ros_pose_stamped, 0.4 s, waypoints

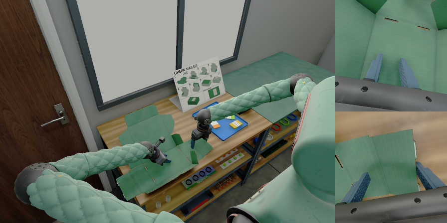R 633 -225 32, 0 8 -100, -2 -100 -8, 92. L 658 -10 18, -1 -61 -79, -100 2 0, 34. Base. Camera 50 390 1022, 62 -41 -66, -56 -83 0
right_pose: {position: {x: 0.6332, y: -0.2252, z: 0.0322}, orientation: {x: -0.999, y: 0.009, z: 0.001, w: 0.038}}
right_gripper: {position: 0.0916}
left_pose: {position: {x: 0.6581, y: -0.0100, z: 0.0183}, orientation: {x: 0.663, y: -0.675, z: 0.227, w: 0.231}}
left_gripper: {position: 0.0336}
base: {forward: 0.0000, left: 0.0000, turn_left: 0.000}

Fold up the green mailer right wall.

right_pose: {position: {x: 0.6334, y: -0.2036, z: 0.0617}, orientation: {x: -0.995, y: 0.006, z: -0.002, w: 0.096}}
right_gripper: {position: 0.0900}
left_pose: {position: {x: 0.6575, y: -0.0124, z: 0.0110}, orientation: {x: 0.664, y: -0.674, z: 0.227, w: 0.232}}
base: {forward: 0.0000, left: 0.0001, turn_left: 0.001}
